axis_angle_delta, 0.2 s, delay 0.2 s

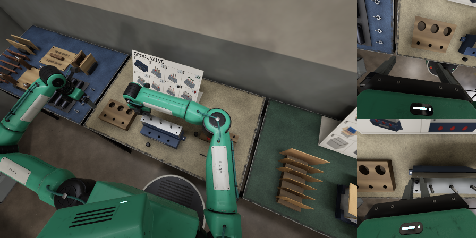R 502 230 135, 0 0 -100, 8 -100 0, 18. L 434 519 231, 0 0 -100, -10 -100 0, 110. Base. Camera 209 -113 942, 36 18 -92, 31 -95 -7

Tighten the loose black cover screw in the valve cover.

right position: 0.0 -0.1 0.0; rotation: -0.09 0.08 0.99 0.9; gripper: 0.0
left position: 0.0 0.0 0.0
base: 0.0 0.0 0.0
